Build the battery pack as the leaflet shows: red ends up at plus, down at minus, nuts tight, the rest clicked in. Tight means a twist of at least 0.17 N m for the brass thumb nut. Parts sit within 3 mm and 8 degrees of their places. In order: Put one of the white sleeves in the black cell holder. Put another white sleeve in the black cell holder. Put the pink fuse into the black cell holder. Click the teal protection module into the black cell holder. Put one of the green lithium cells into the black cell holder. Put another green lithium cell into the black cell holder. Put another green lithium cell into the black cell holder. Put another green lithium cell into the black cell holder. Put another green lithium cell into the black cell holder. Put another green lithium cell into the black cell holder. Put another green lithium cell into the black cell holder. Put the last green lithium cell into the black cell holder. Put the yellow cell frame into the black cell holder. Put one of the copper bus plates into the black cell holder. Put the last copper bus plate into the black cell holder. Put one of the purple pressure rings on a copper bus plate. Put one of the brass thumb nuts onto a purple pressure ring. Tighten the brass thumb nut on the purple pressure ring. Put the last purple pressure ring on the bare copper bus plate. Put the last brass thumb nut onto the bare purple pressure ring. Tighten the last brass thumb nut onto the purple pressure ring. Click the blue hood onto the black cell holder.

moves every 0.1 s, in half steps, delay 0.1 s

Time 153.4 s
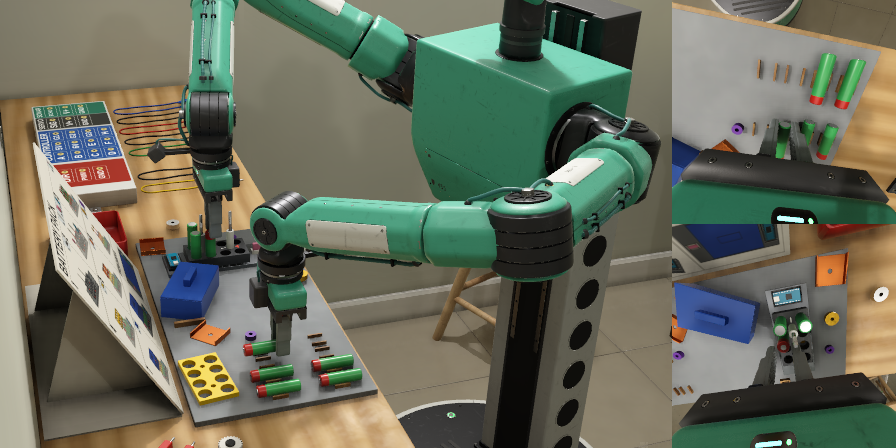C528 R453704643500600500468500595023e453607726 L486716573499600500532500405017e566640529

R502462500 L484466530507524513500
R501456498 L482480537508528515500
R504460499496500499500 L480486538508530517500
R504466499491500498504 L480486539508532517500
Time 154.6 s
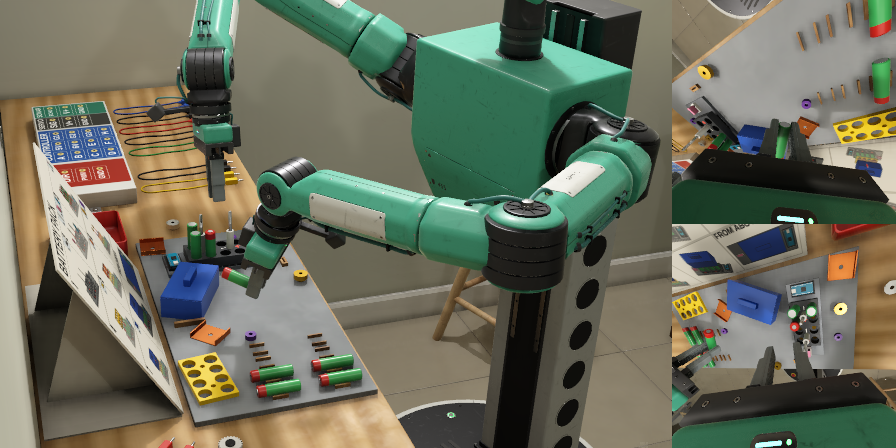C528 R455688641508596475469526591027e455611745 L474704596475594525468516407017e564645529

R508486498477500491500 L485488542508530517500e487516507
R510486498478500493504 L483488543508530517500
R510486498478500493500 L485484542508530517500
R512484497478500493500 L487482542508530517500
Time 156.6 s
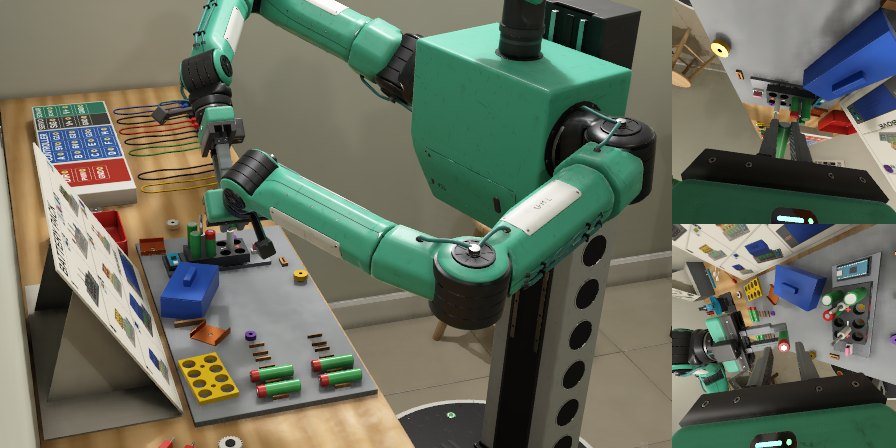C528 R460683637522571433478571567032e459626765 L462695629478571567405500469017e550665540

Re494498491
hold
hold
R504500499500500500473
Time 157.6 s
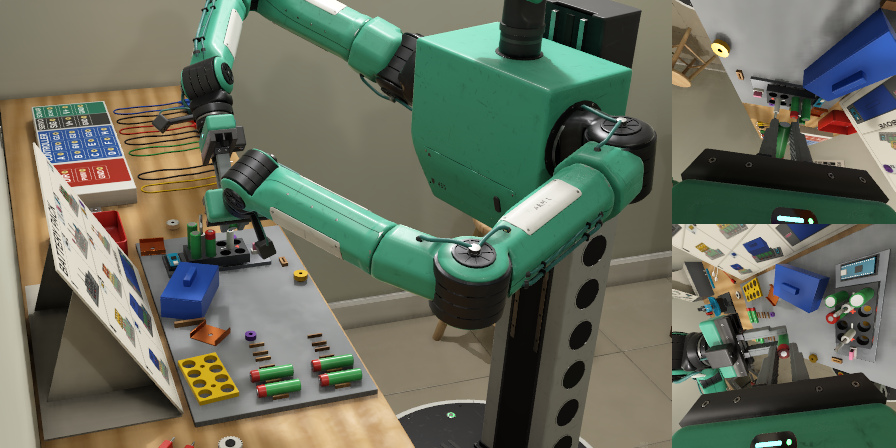C528 R460685636522571433478571567017e458625763 L462695629478571567405500469017e550665540

L502496500500500500510
hold
hold
hold
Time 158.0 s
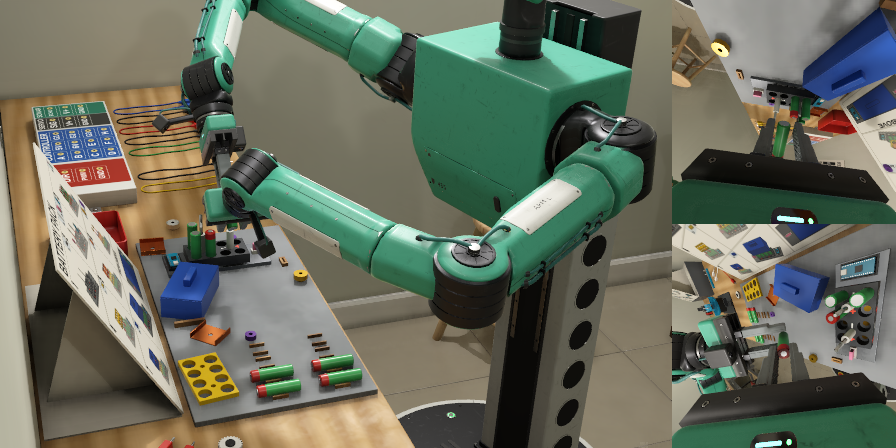C528 R460685636522571433478571567017e458625763 L462694629478571567405500469027e550665540

hold
L505494495
L507488488
L509476477
L513470468499502502500
R502496501500500502500 L521472458495510503500
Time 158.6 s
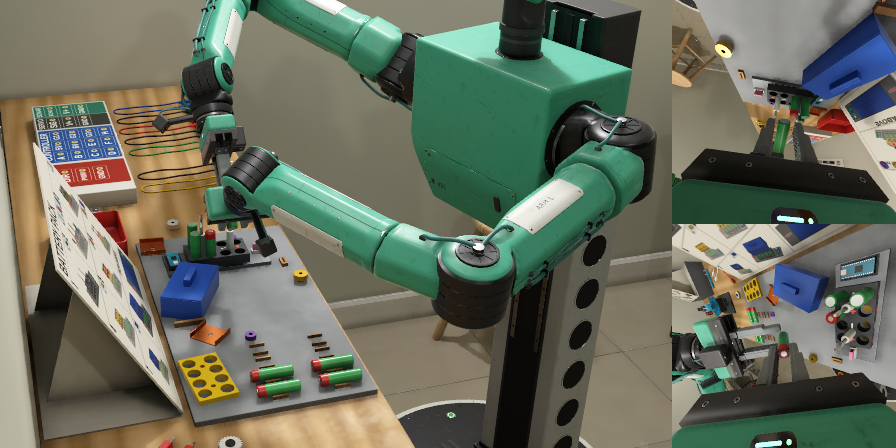C528 R460685636522571433478571567017e458625763 L463692627478571567405500469027e552664538

R502496501505498503500 L528480450491518504500
R501496504509498504500 L530492452487524507500
R499494504514496507500 L531504458485528508500
R496492507519494510500 L530510462483530508500
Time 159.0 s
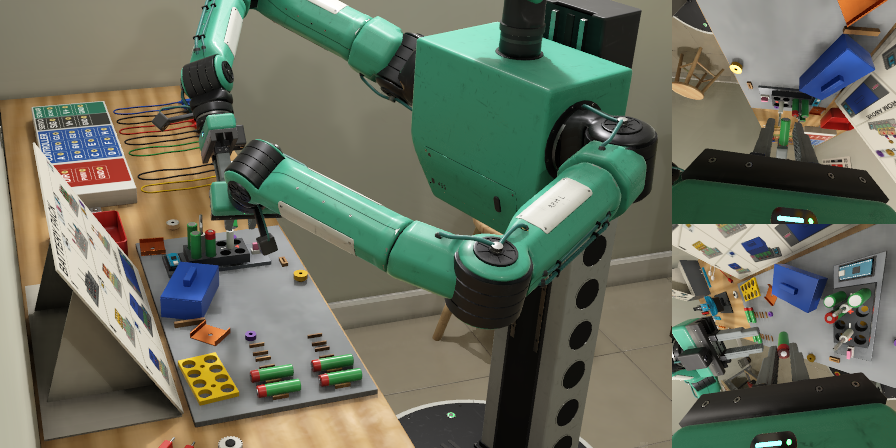C528 R460685636522573436476568569017e458623762 L467688617483574565402495480027e556661535

R492492508523492511500 L529510465483530508500
R490492511526492513500 L531510464483532508500
R491492512528490514500 L531510464483530508500
R491488512530490516500 L530512462483530508500
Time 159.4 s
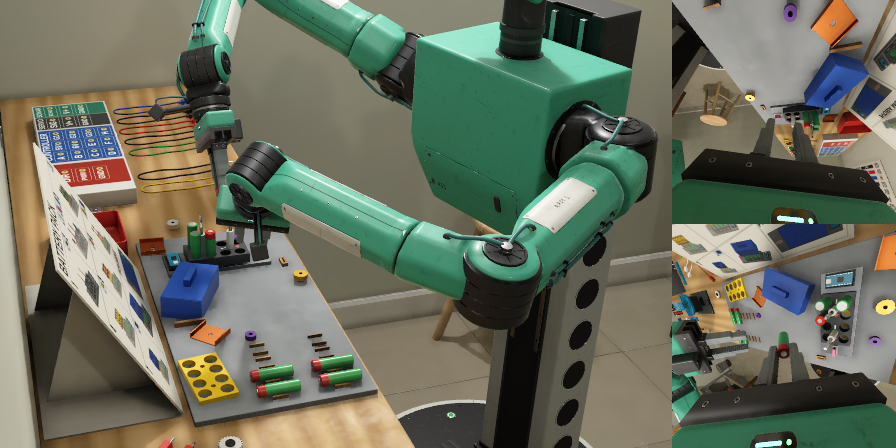C528 R458684638519584449468554578017e458615756 L473691609492581558401488503027e558660533

R491488512532490515500 L532512462483530506500
R489490513530490516500 L532512462485530506500
R487492513530490516500 L530512462485530508500
R485490514530490516500 L530512462483530508500
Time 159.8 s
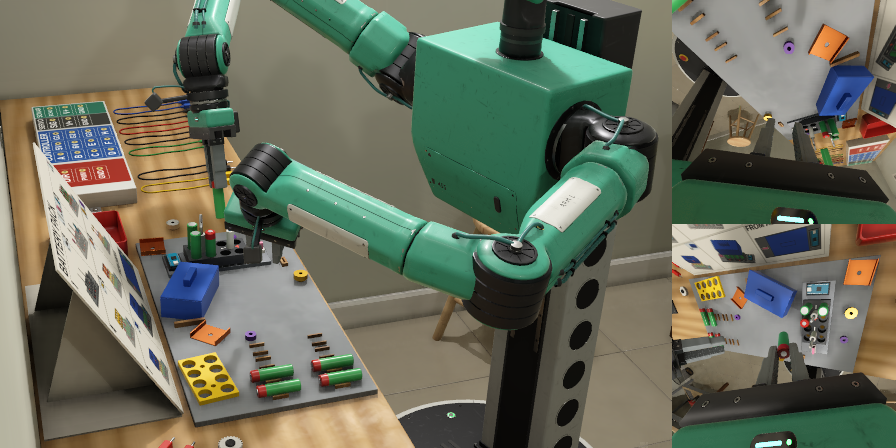C528 R456682641512595471457532584017e459605746 L479693601500587550405485527027e561659531

R487488515530490514500 L528510463483530508500e514484491
R486488520528490514500e504474456 L526508463483530508500
R486492528526492513500e498494472 L526508461483530508500
R488508536516494509500e488520501 L526510463483530508500
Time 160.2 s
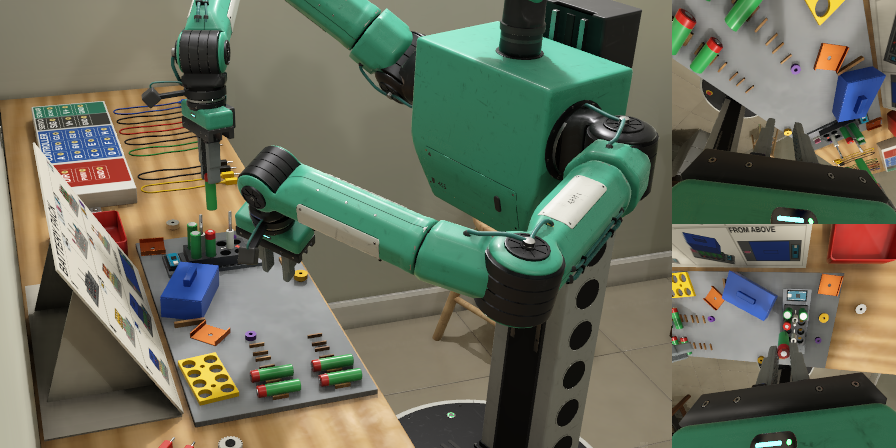C528 R452680644503600492448508585017e460597737 L485696593504592538414483549027e564656529

R490526537507498503500e486530520 L527510465483530508500
R496542526 L526512463483530508500
R500552510 L524512462483530506500
R502554500 L525510457483528506500
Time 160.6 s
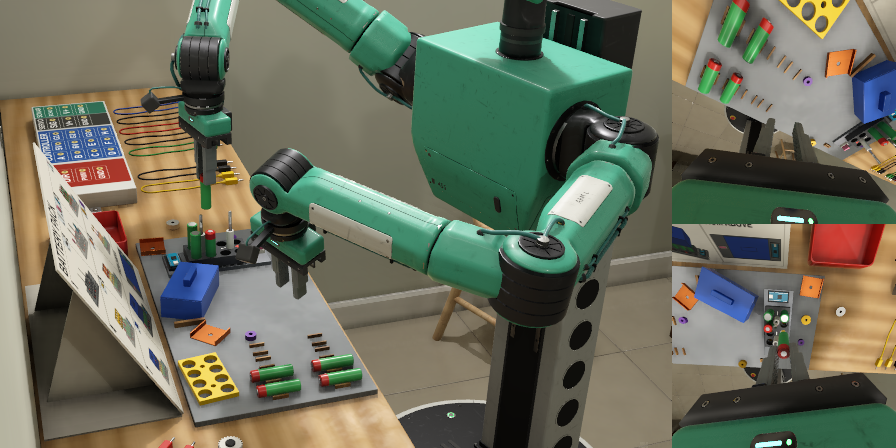C528 R449685651500600500446500584017e458602739 L490699585506596526429486569027e569655526

R502552500 L525510459483530508500
R502546501 L526510461485530508500
R504538501 L526510463485530508500
R502528501 L524512462485528508500
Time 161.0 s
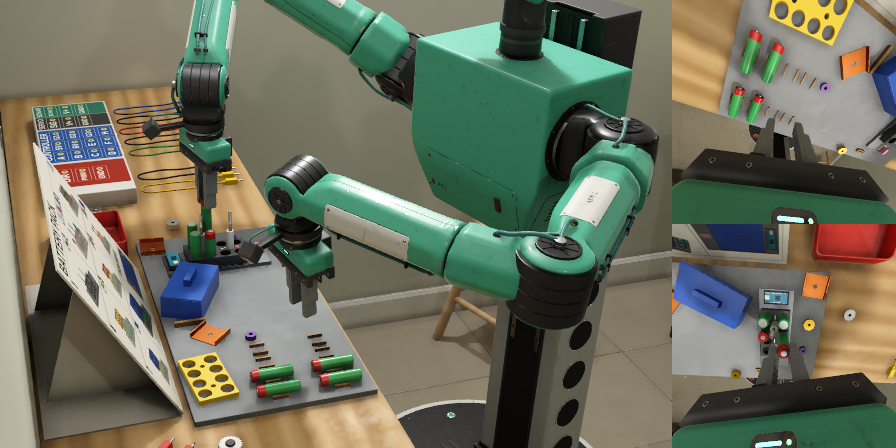C528 R449697651500600500446500584017e456605736 L495701576504599513446491584027e574654524

R502518501 L522518464485526508500
L518528471487520507500
L514540480491516504500
R502498500 L507550488
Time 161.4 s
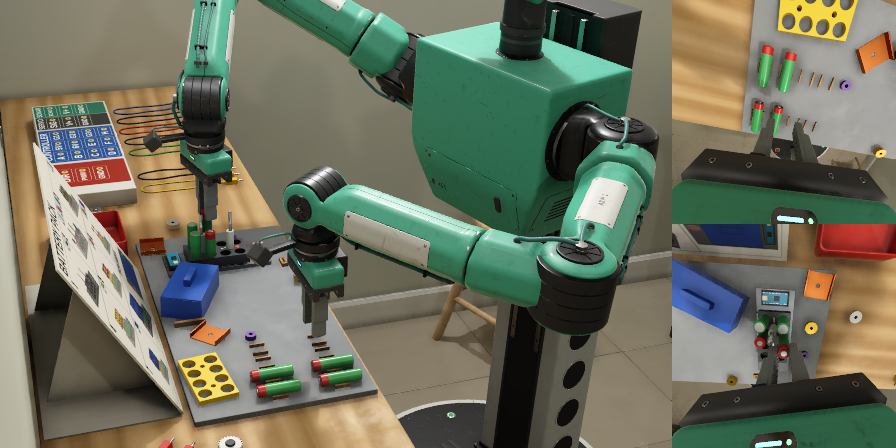C528 R449702651500600500446500584017e455606735 L499706569500600502464498593027e580654521

L501552496498502500500
L500550500
L502544501
L500532502
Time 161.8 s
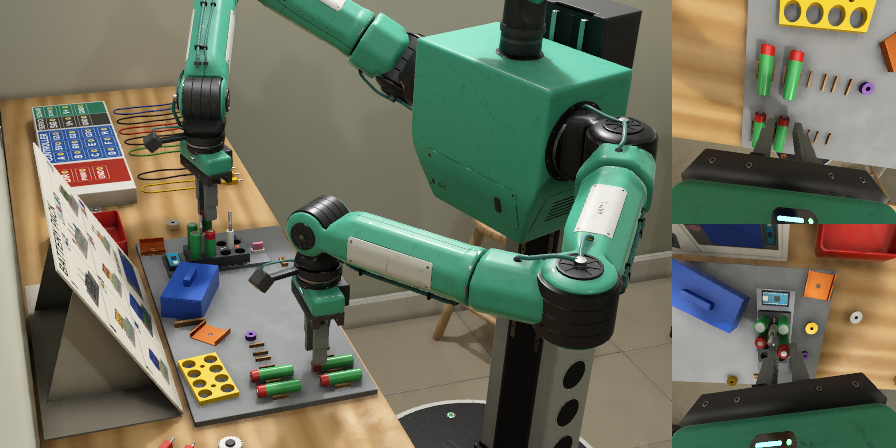C528 R449702651500600500446500584017e455606735 L499717567500600500467500594027e581659521

L500520502
L502510501
hold
hold
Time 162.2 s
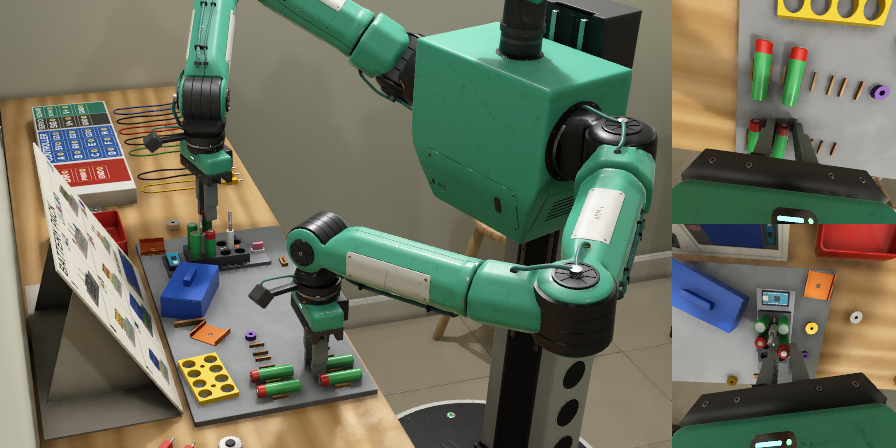C528 R449702651500600500446500584017e455606735 L499722567500600500467500594027e580662522

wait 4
R500498502
hold
hold
hold
R502498500
R503498495
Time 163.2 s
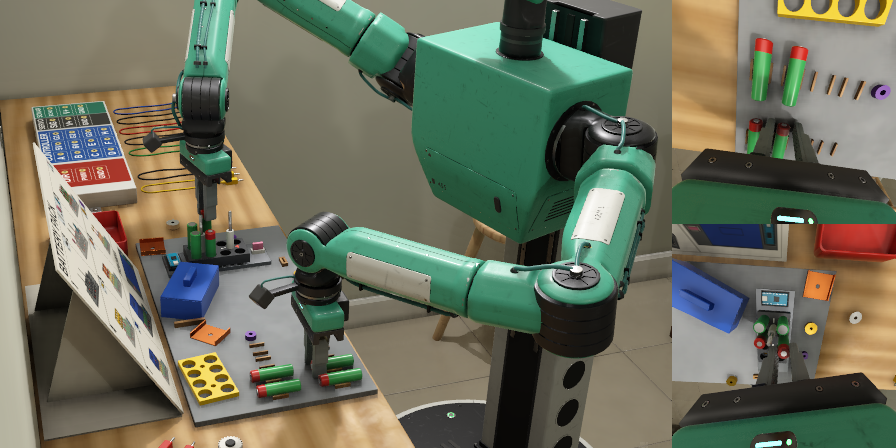C528 R449702651500600500446500584017e455606735 L499722567500600500467500594027e581662521

hold
R503500497
R504504499
R502506500
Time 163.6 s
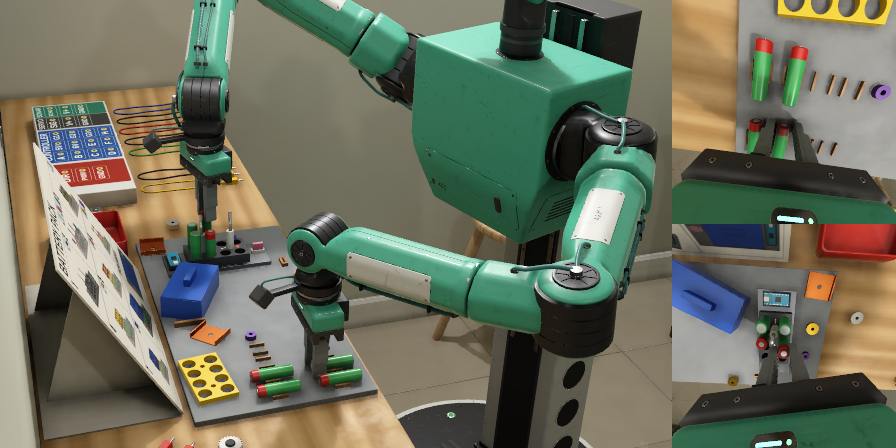C528 R449702650500600500446500584017e455606734 L499722567500600500467500594027e581662521

R502504500
R502504500
R502506500
R502510500
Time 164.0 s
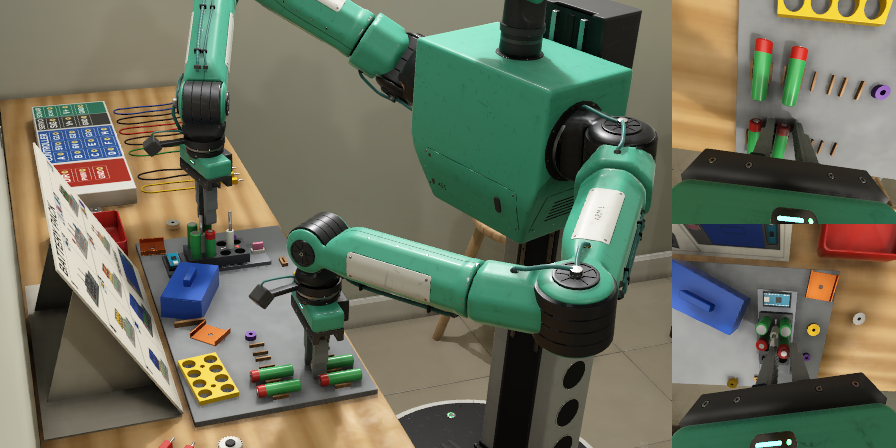C528 R449703650500600500446500584017e454607734 L499722567500600500467500594027e581662522

R502512500
R502510500
R502508500
R501508498
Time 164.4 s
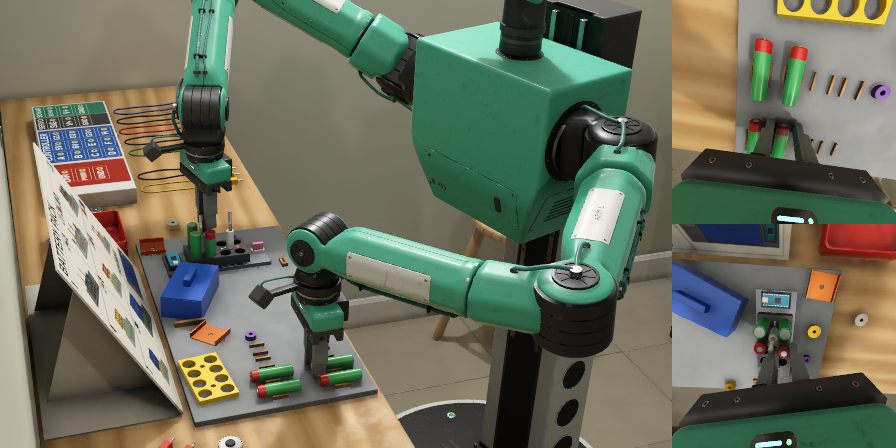C528 R449706650500600501446500584017e454607733 L499722567500600500467500594027e580662522

R501506498
R501504498
R501502498
R501502498
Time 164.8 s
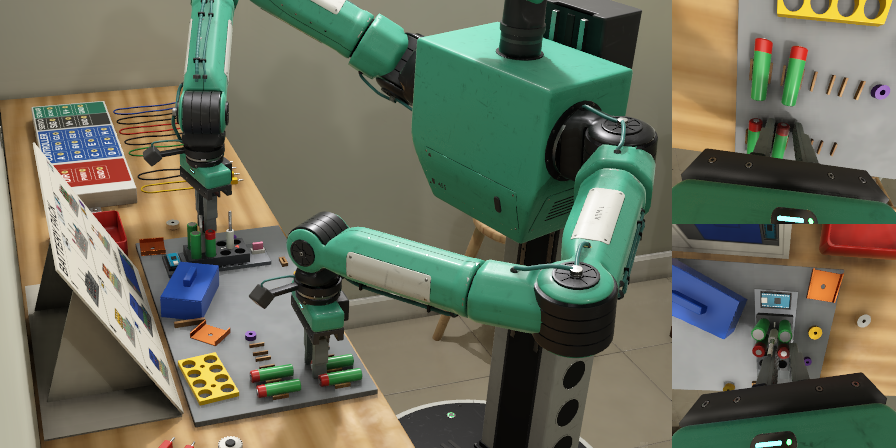C528 R449708650500600501446499584017e453608732 L499722567500600500467500594027e580662522

R500504498
hold
hold
R500502500498500500514 L502498500500500500497
R500500500498500500506 L501498498500500500473
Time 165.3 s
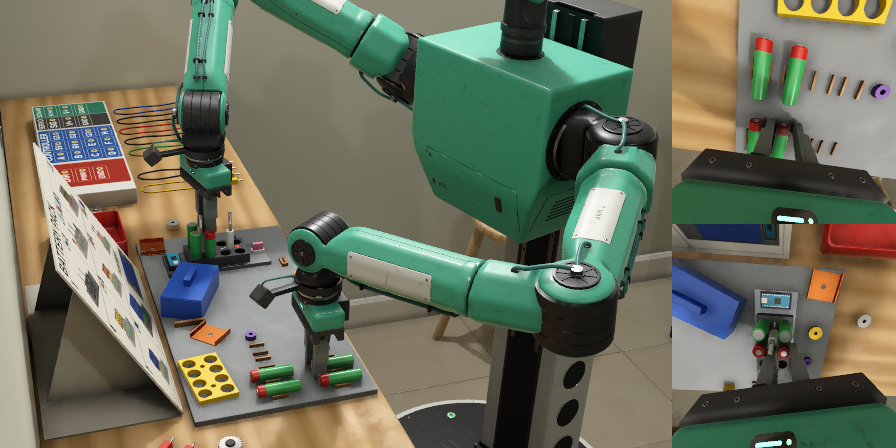C528 R449708650500600501446499584017e453608732 L500722567500600500467500594027e580662522

R502498500
hold
R502496501
hold
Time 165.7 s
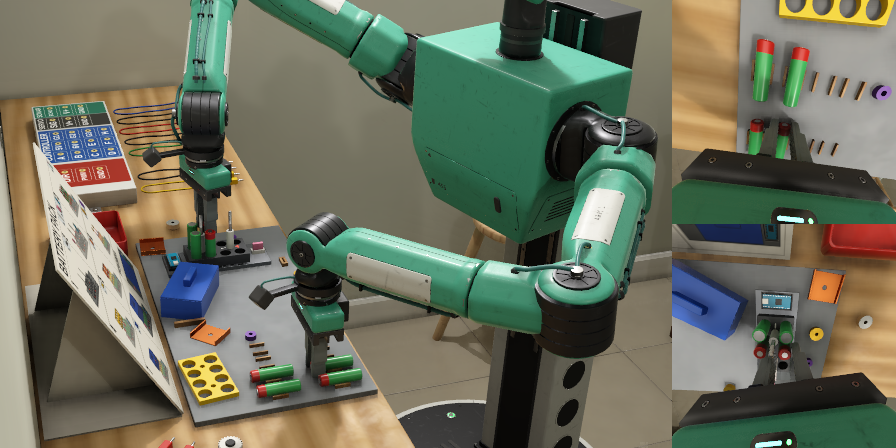C528 R449708650500600500446500584023e453608732 L499722567500600500467500594017e581662521

L502498501
hold
hold
R502494501 L502490500
R502488501 L504482501
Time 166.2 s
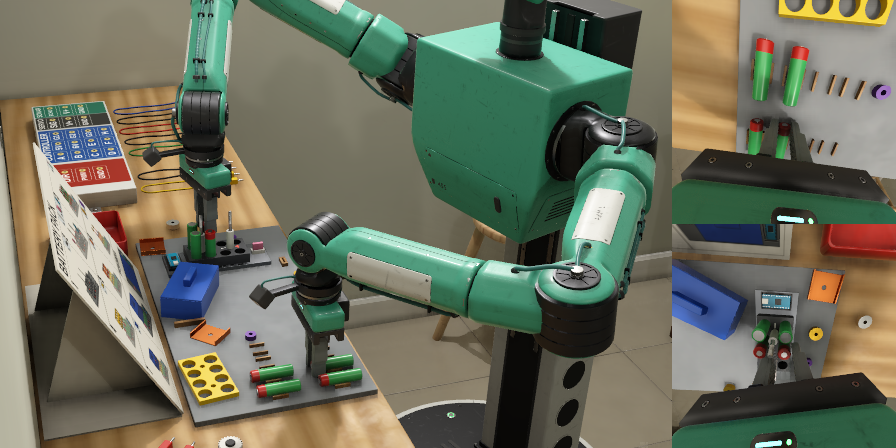C528 R449708650500600500446500584023e453608732 L500722567500600500467500594017e581662521

R504480499 L502466501
R504474499e501500506 L501452504500498500500e494474499
R502468500 L495446515505492497500e486472503
R500464500 L488452529511482495500
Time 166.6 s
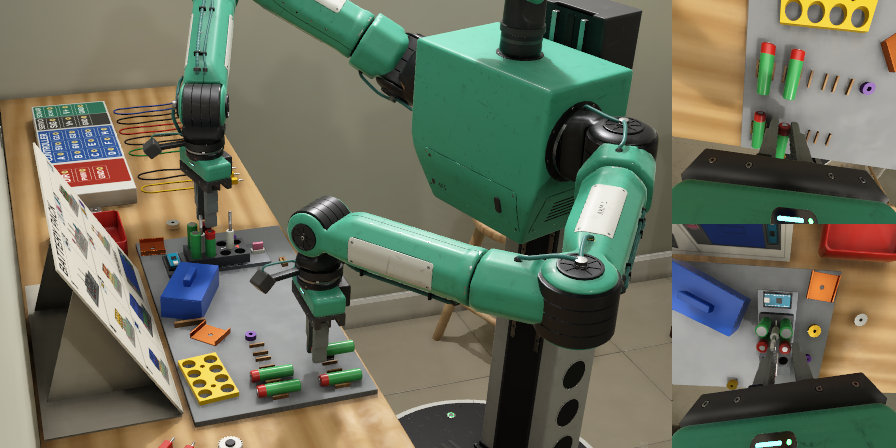C528 R449703650500600500446500584023e454607733 L500714568500600500466500594017e581659521

R502460500 L482468537513474493500
R506458499498500500500 L479484542515472492500
R507460496493502497500 L477488544517472492500
R505464497491504496504 L477488544517470492500
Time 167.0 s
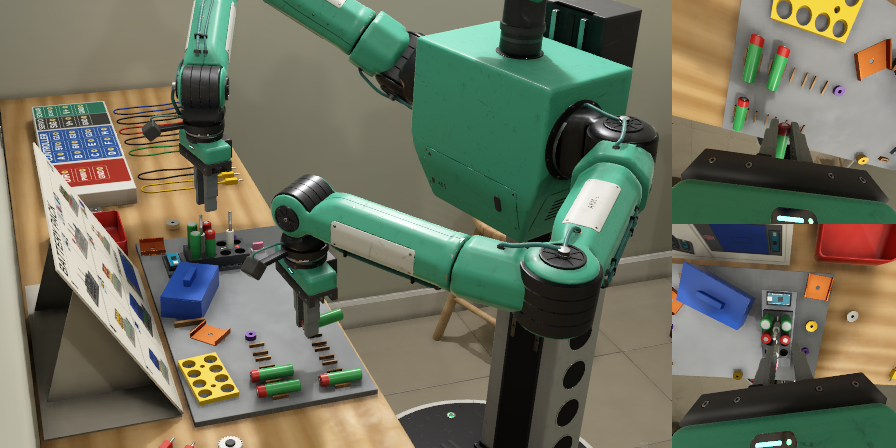C528 R449695650500600499446501584023e456605736 L495708576504599511449493586017e575657523

R505472497488504493500 L477488544515470492500
R507476494484506491500 L477486544515470494500
R508482492482506492500 L475488545517470494500
R512486489480506492500 L475490543517470492500
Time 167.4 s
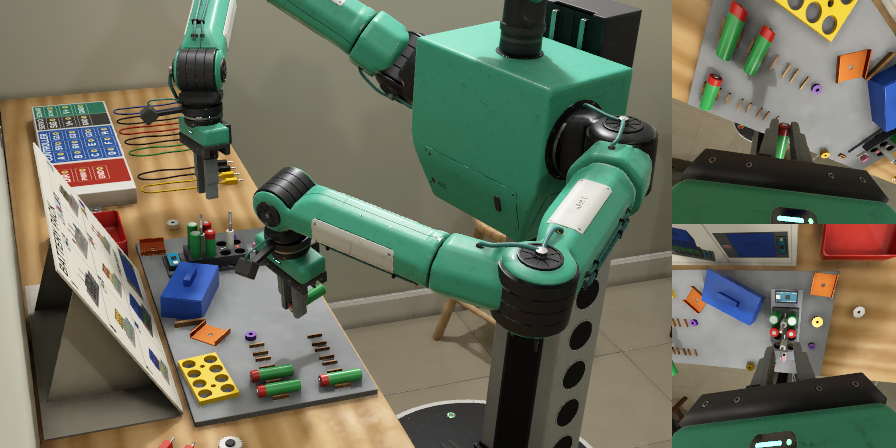C528 R450690648505599489450513586027e457606742 L490706585506597524431487571017e569659527

R512490489479506490500 L475490545517470492500
R510490489479508488500 L475488545515470492500
R510488489479508488500 L475488545515470494500
R510486489479506490500 L475486543517472494500
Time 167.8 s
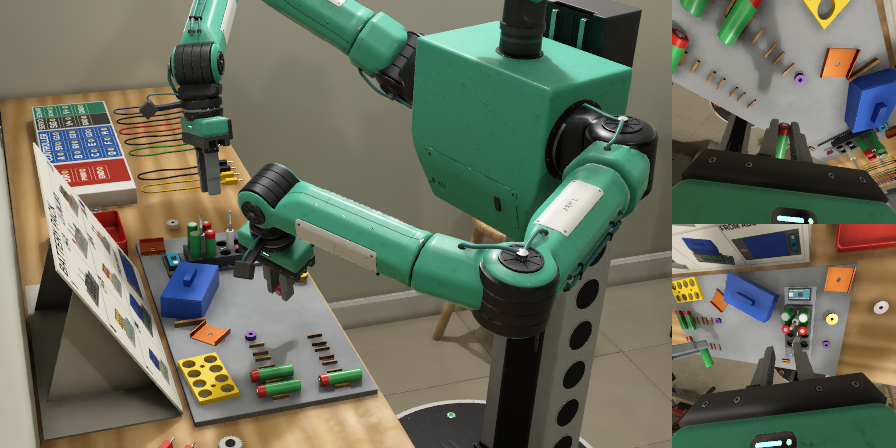C528 R452688646511596473456529585027e457610749 L484704595505593536416485552017e563661530

R512486489479506490500 L475486543517472494500
R512486489479508490504 L475486543517470492500
R512488491479508490500e500534529 L475486545517470492500e482506512
R512488491479506490500 L475484545515470494500
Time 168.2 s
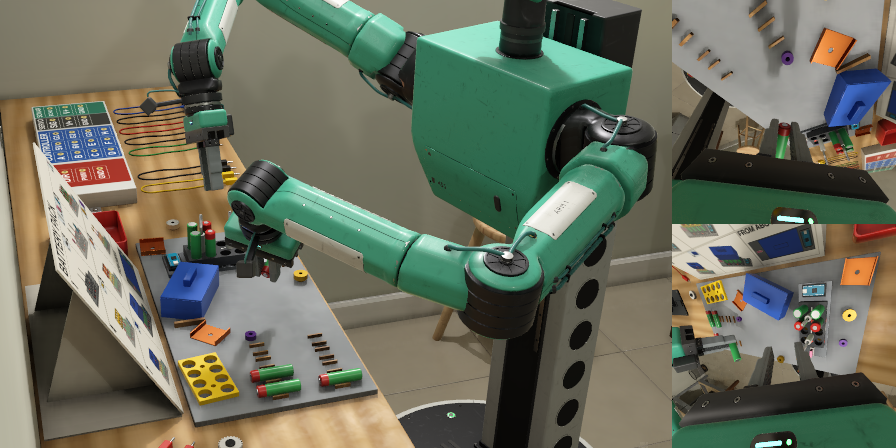C528 R454685644516589458463545581031e458616756 L478702604501588548406485530017e559664533

R512486489479506490500 L475484545515470494500
R511484487479508490500 L477486544517470492500
R510486489482506492500 L477486542517470492500
R509488494482506492503 L475484541517470494500
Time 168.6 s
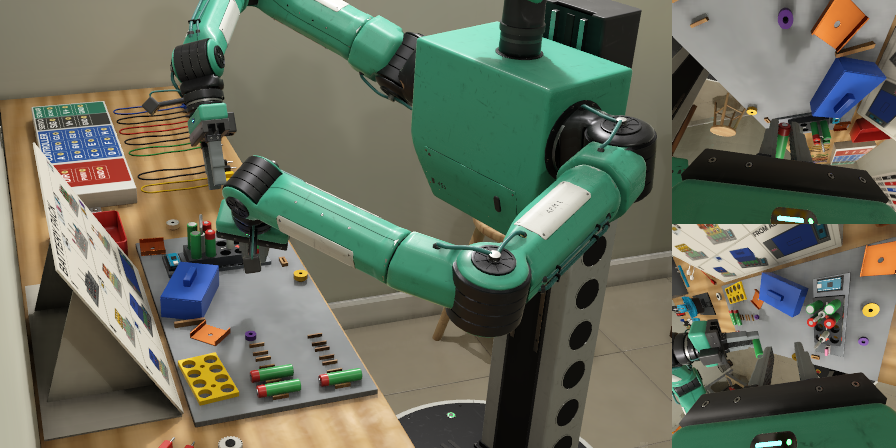C528 R456682642520581444471559575031e458622762 L472699614495582557401488507017e556665535

R507488494484504493500 L475484541517470494500
R505490495488504494500 L477486540515472492500
R507492494491504496496 L478488536515472492500
R507492496493502497500 L479490532513474495500
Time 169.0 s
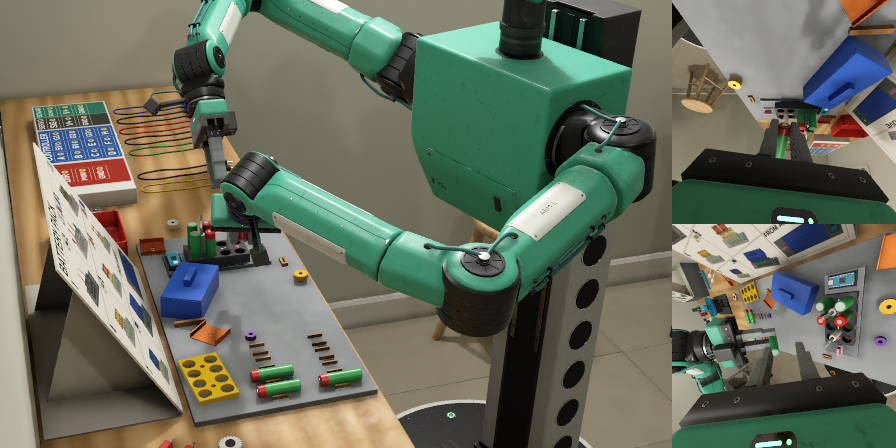C528 R456681640521574436476568570033e459626766 L467696622486576564401495485017e553667538

R507492496493502497500 L484492528512480497500
L489492523510484498500
R507500494 L493494514506490499500
R508506490 L496496507504494499500
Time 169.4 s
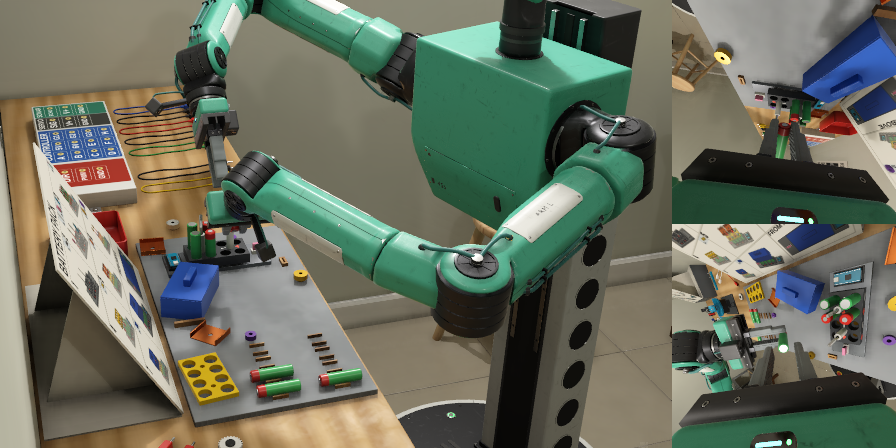C528 R457680640522571433478571567030e460628768 L463695628479571567404499471017e551668540

R510516481500500500503
R511522477500500500497 L502498501
R510518479
R507512486
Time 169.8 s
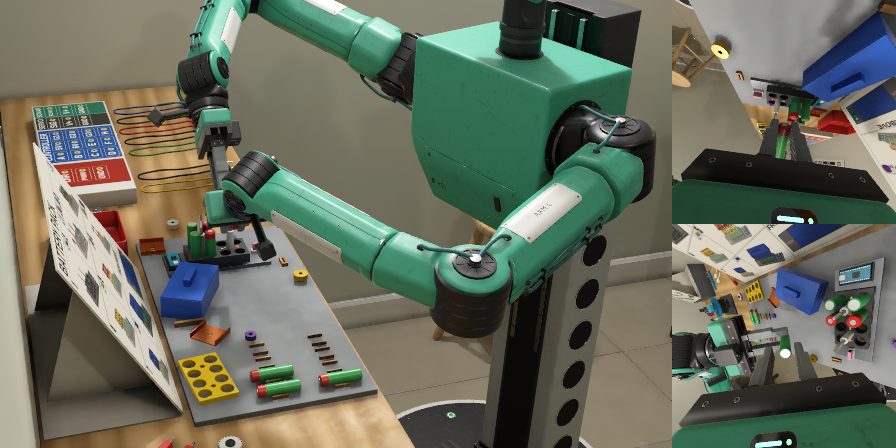C528 R459684636522571433478570567030e458626764 L462695629478570568405500469017e551668540

R505504495500500500507
R504500499
hold
R502498500500500500473
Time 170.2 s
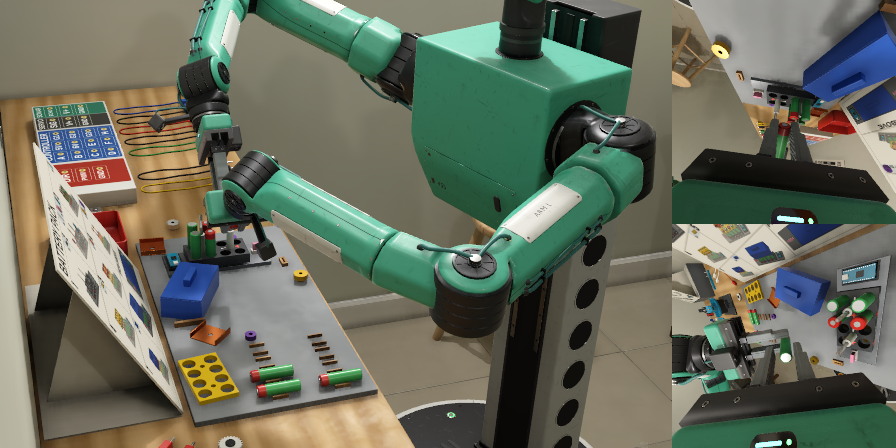C528 R459685635522571433478571567027e457626762 L462695629478570567405500469017e551668540

hold
hold
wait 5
R506498499
hold
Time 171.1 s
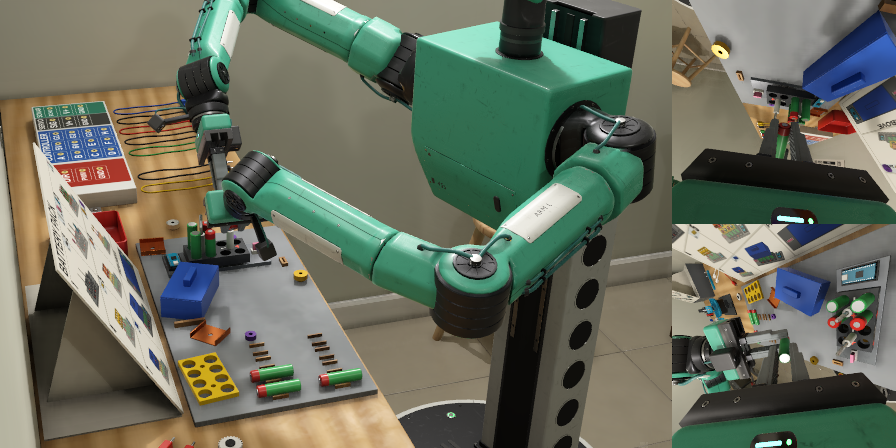C528 R459685635522571433478571567017e457626762 L462695629478570568405500469017e551668540

hold
R504496499
hold
L502498500500500500515
L502498500500500500510
R504498499
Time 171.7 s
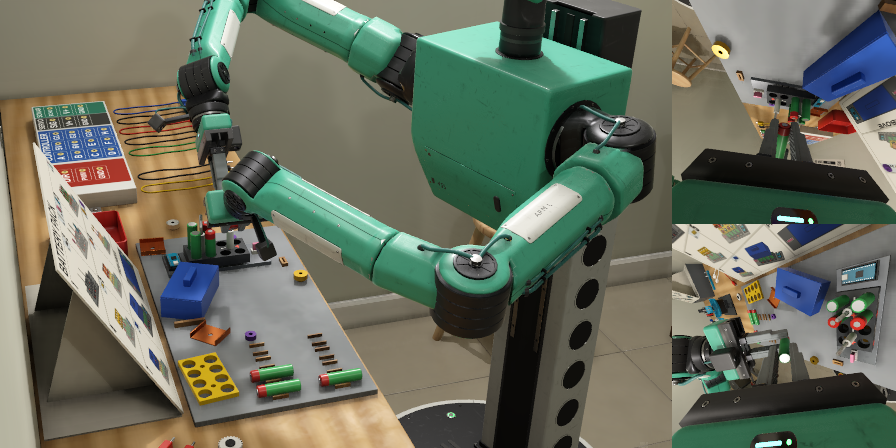C528 R459685635522571433478570568017e457626762 L462695629478570568405500469025e551668540

hold
hold
hold
L505494495
L506486488
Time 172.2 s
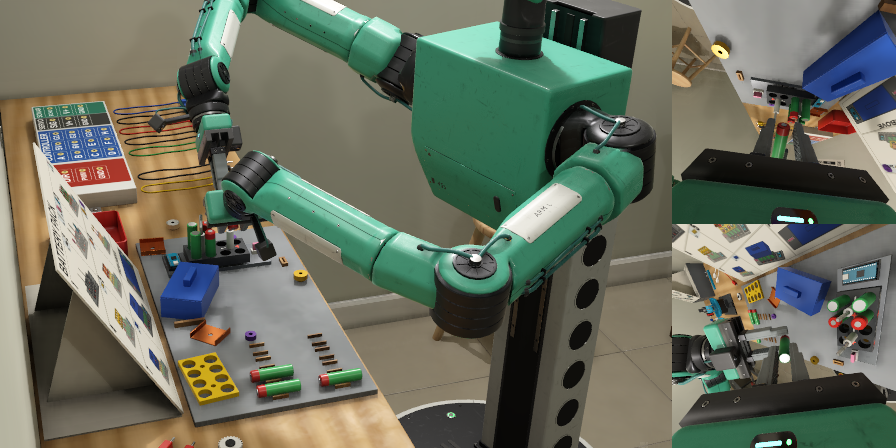C528 R459685634522571433478571567017e457626762 L462695629478570568405500469027e551668540

L508476480
L511468469498500500500
R504498499502500501500 L521470458494508501500
R502498501505500503500 L528480450491518504500
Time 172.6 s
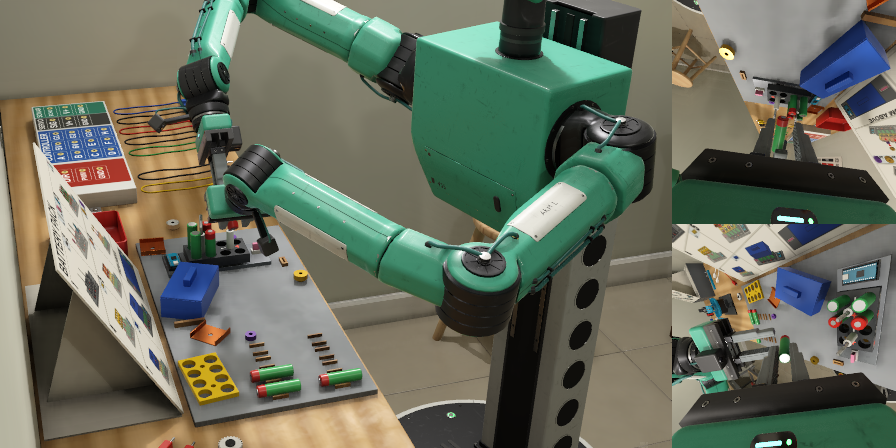C528 R459685634522571433478571567017e457626762 L464690623478571567405499470027e553666538

R500498502509500504500 L533494449487526507500
R501500504515500505500 L534504453485530508500
R502500508520500508500 L535510455483530508500
R501500512525500511500 L533510455483530508500
